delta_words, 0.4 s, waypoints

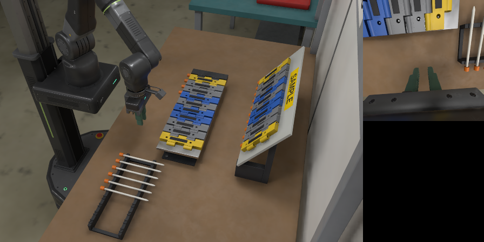R -153 913 932, 1 100 0, -30 1 -95, 19. Base. Camera 1009, -1 70 71, 100 1 0

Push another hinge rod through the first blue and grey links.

R left 62 down 10 near 133 tipleft 1 B500500500
